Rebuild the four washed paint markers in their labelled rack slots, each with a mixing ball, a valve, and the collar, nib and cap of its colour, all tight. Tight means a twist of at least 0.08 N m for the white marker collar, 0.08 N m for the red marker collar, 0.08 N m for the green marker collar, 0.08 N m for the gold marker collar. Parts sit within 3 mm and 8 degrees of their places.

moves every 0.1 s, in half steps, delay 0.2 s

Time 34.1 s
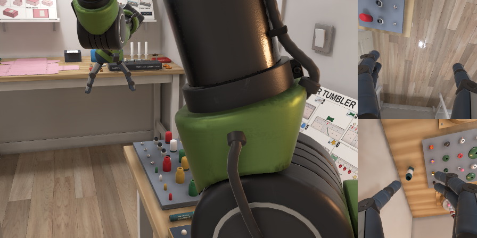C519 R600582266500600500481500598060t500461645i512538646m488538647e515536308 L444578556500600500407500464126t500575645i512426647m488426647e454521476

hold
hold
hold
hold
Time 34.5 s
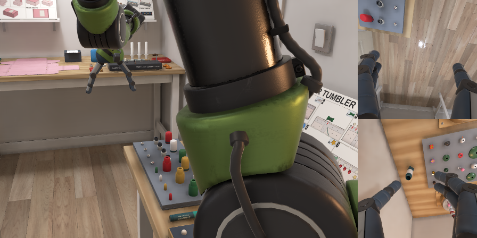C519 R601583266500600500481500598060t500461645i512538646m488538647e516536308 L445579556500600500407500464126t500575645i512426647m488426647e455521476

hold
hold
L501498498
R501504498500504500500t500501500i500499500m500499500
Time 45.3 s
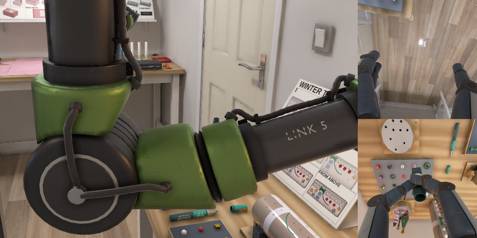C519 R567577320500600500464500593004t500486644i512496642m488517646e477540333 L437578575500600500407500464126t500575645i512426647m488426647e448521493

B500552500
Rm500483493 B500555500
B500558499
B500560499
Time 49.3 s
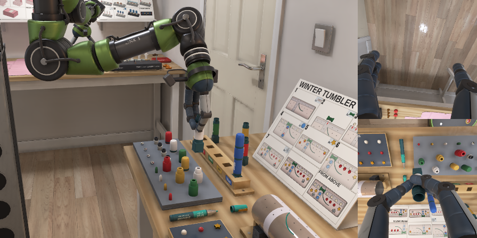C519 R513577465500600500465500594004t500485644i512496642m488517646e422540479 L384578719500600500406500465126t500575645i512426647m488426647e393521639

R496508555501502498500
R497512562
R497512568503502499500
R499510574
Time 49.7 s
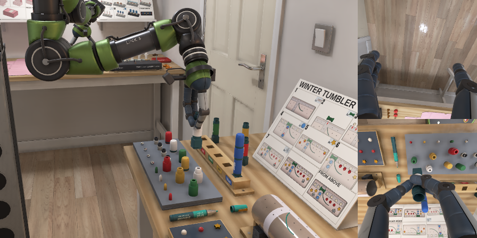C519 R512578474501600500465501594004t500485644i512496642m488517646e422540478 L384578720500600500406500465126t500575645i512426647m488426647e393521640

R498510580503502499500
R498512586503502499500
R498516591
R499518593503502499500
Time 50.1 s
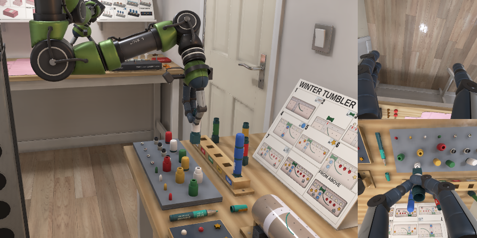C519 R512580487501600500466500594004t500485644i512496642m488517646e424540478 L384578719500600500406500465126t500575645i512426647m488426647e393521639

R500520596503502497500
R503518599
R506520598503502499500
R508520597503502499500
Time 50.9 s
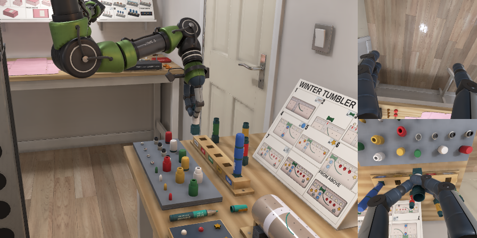C519 R514587521504600501468500595004t500485644i512496642m488517646e436540485 L384578720500600500406500465126t500575645i512426647m488426647e393521639

R522522581503502499500
R522522577
R520520570503502499500
R519516562
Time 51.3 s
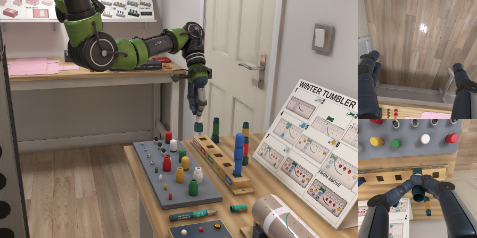C519 R518591537504600502470499595004t500485644i512496642m488517646e444538494 L384578720500600500406500465126t500575645i512426647m488426647e393521639

R518514555503502497500
R516512548
R513510540
R510508533
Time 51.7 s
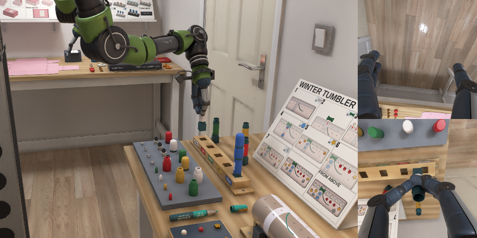C519 R521595548505600503470499596004t500485644i512496642m488517646e451535502 L384578720500600500406500465126t500575645i512426647m488426647e393521639

R507506520
hold
hold
hold
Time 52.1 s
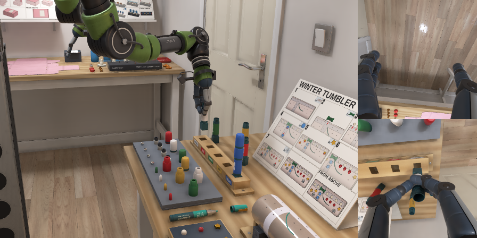C519 R523596554505600503471498596004t500485644i512496642m488517646e455532507 L384578720500600500406500465126t500575645i512426647m488426647e393521639

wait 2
R497508497
R495518496
R496530494
R496534494501502498500
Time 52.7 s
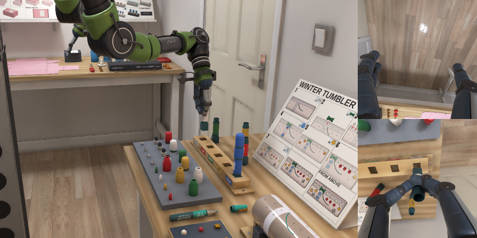C519 R523597554505600504471498596004t500485644i512496642m488517646e455532507 L384578720500600500406500465126t500575645i512426647m488426647e393521639

R495534496
R495530496
R497520497
hold
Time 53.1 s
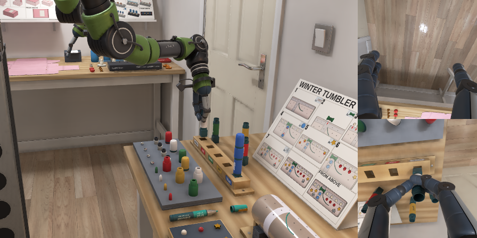C519 R523603554506600504471498596004t500485644i512496642m488517646e455532507 L384578720500600500406500465126t500575645i512426647m488426647e393521639

hold
hold
R500500500
R501502503
hold
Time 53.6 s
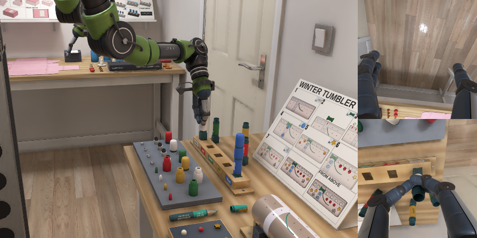C519 R522605554506600504472498596004t500485644i512496642m488517646e455532507 L384578720500600500406500465126t500575645i512426647m488426647e393521639

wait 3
R499500497
R499504497
R499506497
R499508497
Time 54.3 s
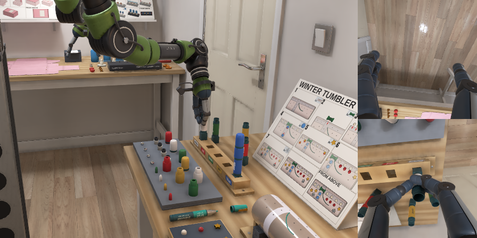C519 R523606554506600504472498596004t500485644i512496642m488517646e455532508 L384578720500600500406500465126t500575645i512426647m488426647e393521639

R499508497
R497510497
hold
hold
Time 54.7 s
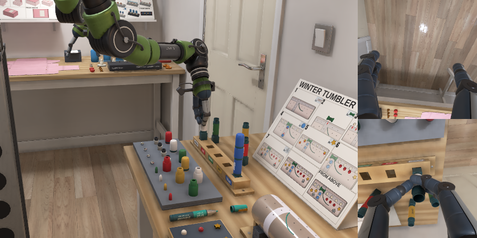C519 R523606554507600504471498596004t500485644i512496642m488516645e456531508 L384578719500600500406500465126t500575645i512426647m488426647e393521639

hold
R498508495500498500500
R496506494
R495506496499496497500
R495504496
hold
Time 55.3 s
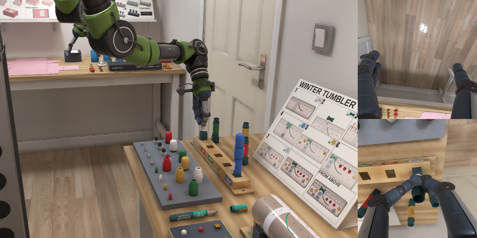C519 R523606554507600504471498596004t500485644i512496642m488516645e455532508 L384578720500600500406500465126t500575645i512426647m488426647e393521639

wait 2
R497502497
R497500497
R497498497
R497496497t500511496m500484494
hold
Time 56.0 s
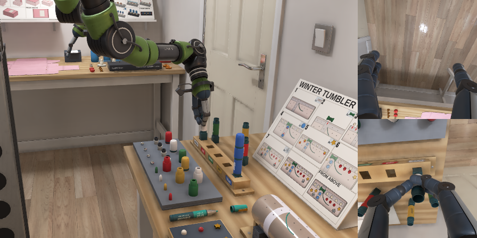C519 R523606554508600504470499595004t500484644i512496642m488516645e454532507 L384578720500600500406500465126t500575645i512426647m488426647e393521639

R499496497
hold
hold
hold
R499500497
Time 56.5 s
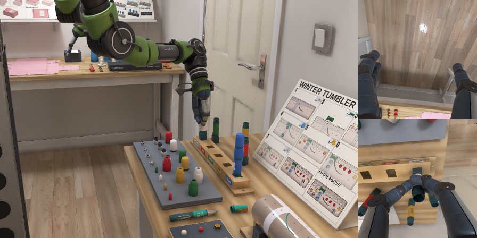C519 R522606554508600503470499595004t500485645i512496642m488516645e454532507 L384578720500600500406500465126t500575645i512426647m488426647e393521639

R499502497
R499504497
hold
R499502497
hold
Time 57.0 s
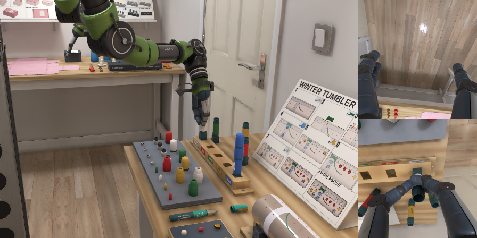C519 R522606554508600503470499595004t500485645i512496642m488516645e454532507 L384578720500600500406500465126t500575645i512426647m488426647e393521639

R499500497
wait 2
R499502497
R499506497
R499510497
R499512497
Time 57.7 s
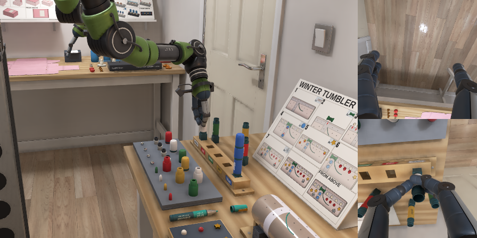C519 R522607554508600503470499595004t500485645i512496642m488516645e454532507 L384578720500600500406500465126t500575645i512426647m488426647e393521639

R499512497
R499514497
R499514497
R497514497
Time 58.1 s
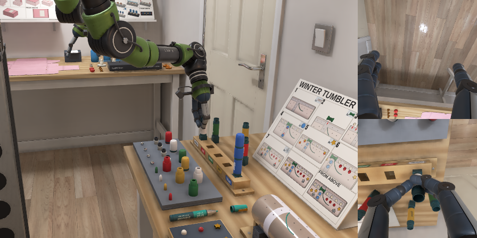C519 R523609554508600503470499595004t500485645i512496642m488516645e455532508 L384578720500600500406500465126t500575645i512426647m488426647e393521639

R499510497
R499508497
hold
hold
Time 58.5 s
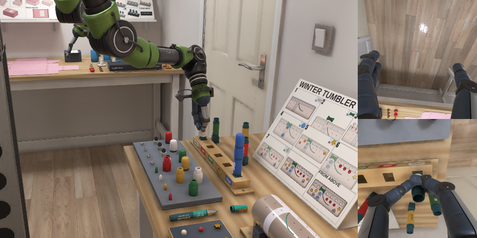C519 R523611554508600503470499595004t500485645i512496642m488516645e455531508 L384578720500600500406500465126t500575645i512426647m488426647e393521639

hold
Rt500506498m500492497
R499500497t500500499m500499500
Rt500498500i500502500m500501500
Rt500497500i500503500m500502500
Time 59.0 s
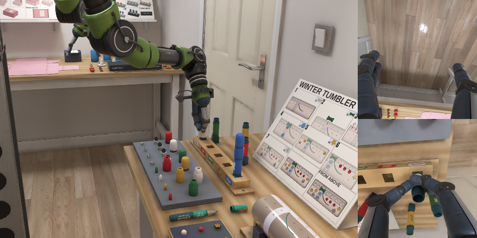C519 R523612554508600503470499595005t500484645i512496642m488517645e456531508 L384578720500600500406500465126t500575645i512426647m488426647e393521639

Rt500496500i500505501m500504500
Rt500492500i500515502m500509500
Rt500486501i500523504m500515501
Rt500490501i500522504m500511501
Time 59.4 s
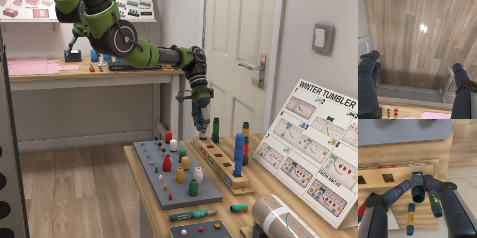C519 R523612554508600503470499595012t500481645i512499642m488520646e456531508 L384578720500600500406500465126t500575645i512426647m488426647e393521639

Ri500521503m500505501
hold
Rt500499500i500509501m500499500
hold
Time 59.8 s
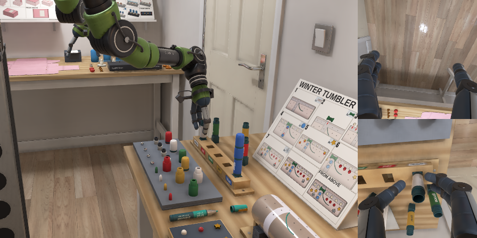C519 R523612554508600503470499595040t500470645i512523646m488531647e456531509 L384578720500600500406500465126t500575645i512426647m488426647e393521639

hold
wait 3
R499492497
R501480498499500502500
R501466498498498506500
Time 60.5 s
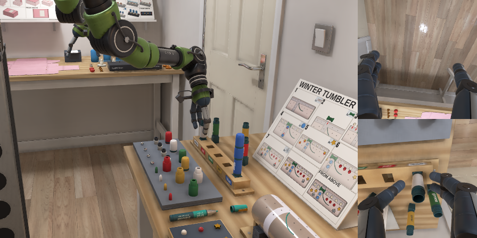C519 R523612554508600503470499595044t500469645i512529647m488530647e456531509 L384578720500600500406500465126t500575645i512426647m488426647e393521639

R502454496497498507500
R503446497497498507500
R503444499497500507500
R504446502497500507500
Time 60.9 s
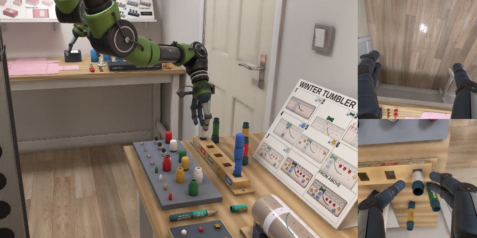C519 R523607554505600502469499595044t500469645i512529647m488530647e456531508 L384578720500600500406500465126t500575645i512426647m488426647e393521639

R502450501497498507500
R502462501
hold
hold
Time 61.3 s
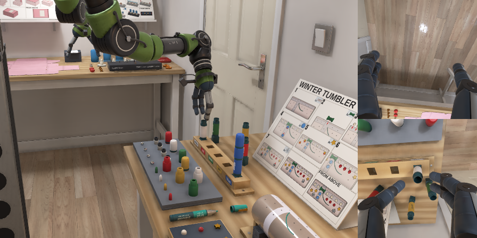C519 R524598554501600501468500595044t500469645i512529647m488530647e457531509 L384578720500600500406500465126t500575645i512426647m488426647e393521639

hold
R499498497
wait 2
Ri500501500
Rt500494502i500507502m500506502
Rt500480504i500521504m500520504
Rt500465502i500530502m500530502
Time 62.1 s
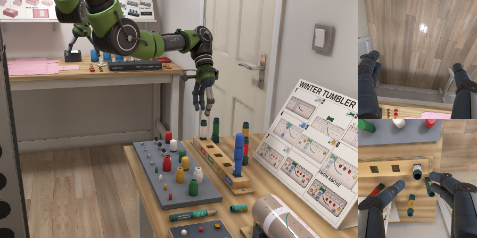C519 R524596555500600500468500595044t500469645i512529647m488530647e457530509 L384578720500600500406500465126t500575645i512426647m488426647e393521639

Rt500464499i500537498m500537498
hold
Rt500486497i500517497m500516497
Rt500494498m500506498
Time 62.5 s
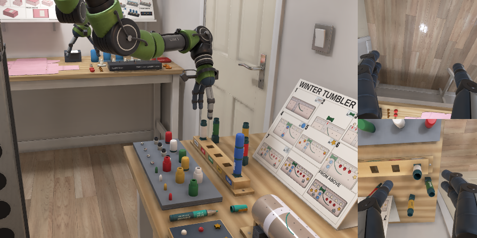C519 R524596555500600500468500595102t500439649i512557650m488558650e457530509 L384578720500600500406500465126t500575645i512426647m488426647e393521639

Ri500502499
Rt500503499i500496499m500497499
R504500502500494500500t500503501i500497501m500498501
R508500506500486500500t500508503i500495502m500495502
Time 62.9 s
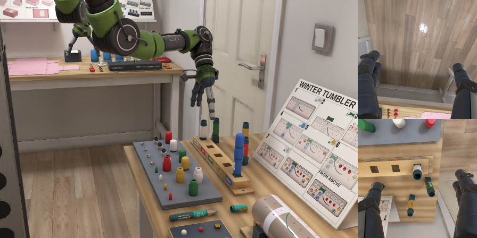C519 R524596555500600500468500595126t500425646i512574647m488573647e457530509 L384578720500600500406500465126t500575645i512426647m488426647e393521639

R516500513500478500500t500506500i500494500m500494500
R519500517500472500500t500509499i500490499m500490499
R523500523500466500500t500507498m500492499
R528500527501460498500t500508499i500491499m500491499
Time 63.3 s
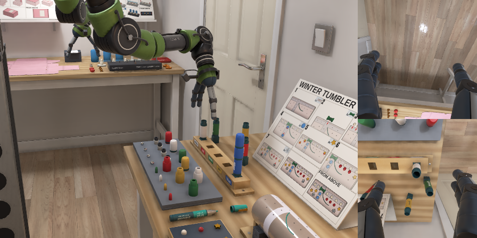C519 R525596556500600500462500592120t500432648i512569648m488569648e458530510 L384578720500600500406500465126t500575645i512426647m488426647e393521639

R531500529501456498500t500510499i500489499m500489499
R533502529501454498500t500511500i500488500m500489500
R533506529500454500500t500511500i500488500m500488500
R530510530500454500500t500512500i500487500m500487500
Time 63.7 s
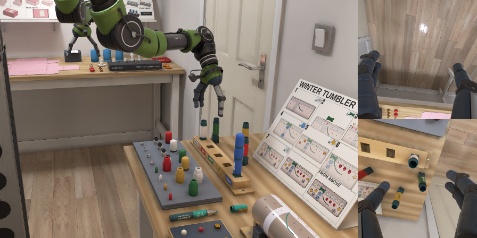C519 R530596561500600500442500581098t500442646i512557647m488557647e460528513 L384578720500600500406500465126t500575645i512426647m488426647e393521639

R527520524500460500500t500511500i500488500m500488500
R520526519503470499500t500511500i500488500m500488500
R511532509503482499500t500512500i500488500m500488500
R506532502t500501500i500499500m500499500
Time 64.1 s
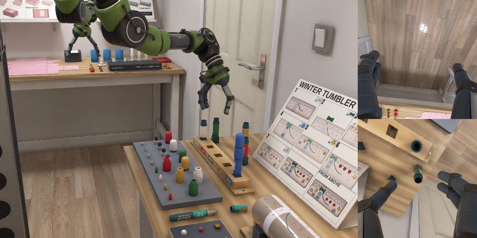C519 R535598566500600499422500563069t500455646i512542646m488542646e463525516 L384578720500600500406500465126t500575645i512426647m488426647e393521639

R501528498t500506499i500495500m500495500
R499522497t500504500m500497500
R499512497t500505499
R499504497t500511498i500492499m500492499
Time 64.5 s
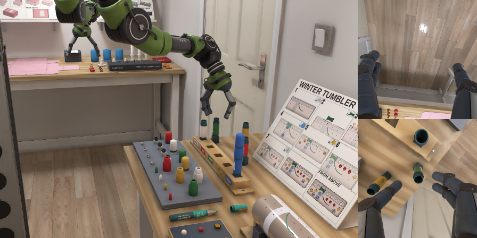C519 R537604568500600500417500556055t500463646i512535647m488535647e465524518 L384578720500600500406500465126t500575645i512426647m488426647e393521639

Rt500502500i500498500m500498500
Rt500508499i500494499m500494499
Rt500497501i500502500m500502500
R499500497
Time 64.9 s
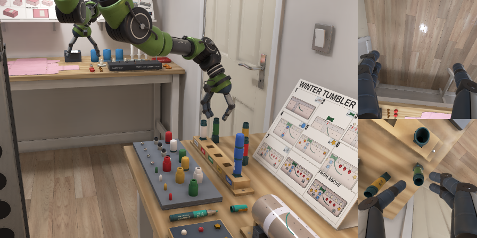C519 R537606568500600500417500556039t500472644i512528646m488528646e465523518 L384578720500600500406500465126t500575645i512426647m488426647e393521639

R499506497
R498514499
R498524499
R498530499
R498530499
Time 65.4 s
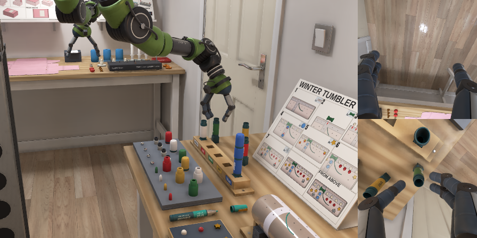C519 R537607568500600500417500556043t500470645i512530646m488530646e466523518 L384578720500600500406500465126t500575645i512426647m488426647e393521639

R496526498
hold
R497506497
hold
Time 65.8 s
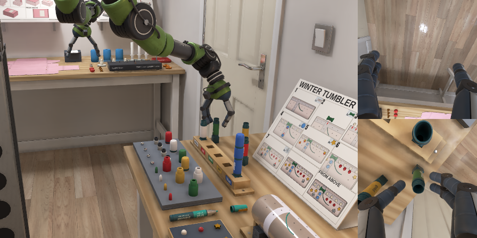C519 R537612568500600500417500556043t500469645i512530646m488530646e468520521 L384578720500600500406500465126t500575645i512426647m488426647e393521639

hold
hold
Rt500508500i500492500m500492500
Rt500512500i500489500m500489500
Rt500512500i500489500m500489500
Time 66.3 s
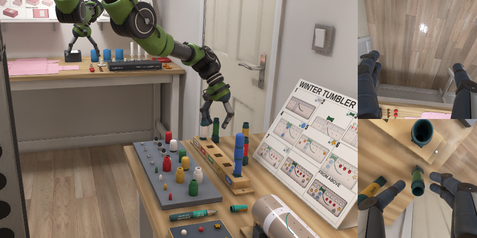C519 R537613568500600500417500556043t500469645i512530646m488530646e468520521 L384578720500600500406500465126t500575645i512426647m488426647e393521639

Rt500507500
Rt500504499
Rt500503500i500498500m500498500
Rt500501500i500500501m500500501
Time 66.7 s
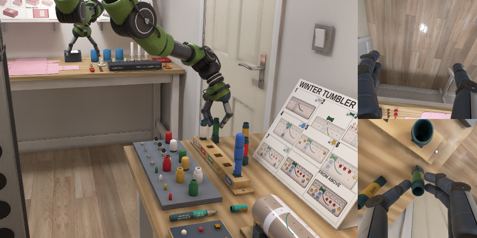C519 R537613568500600500417500556021t500481645i512519646m488519646e468520521 L384578720500600500406500465126t500575645i512426647m488426647e393521639

Rt500506498i500496499m500496499
Rt500512495i500490497m500490497
Rt500515493i500487495m500487495
Rt500513495
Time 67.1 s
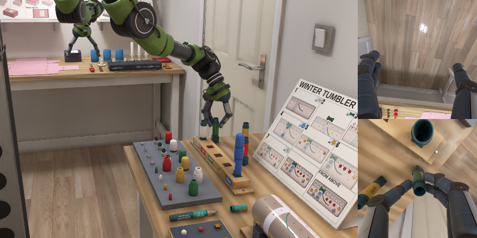C519 R537613568500600500417500556017t500484645i512518647m488518647e468520521 L384578720500600500406500465126t500575645i512426647m488426647e393521639

R499498497m500489496
hold
hold
hold
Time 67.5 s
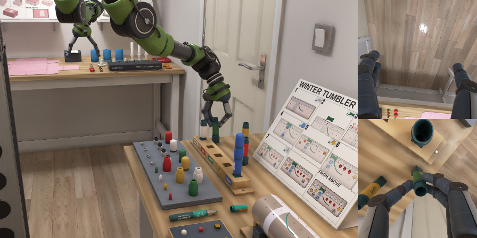C519 R537613568500600500417500556013t500486644i512516646m488516646e468520521 L384578720500600500406500465126t500575645i512426647m488426647e393521639

hold
hold
R499496497
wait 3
R497488497
R497478497
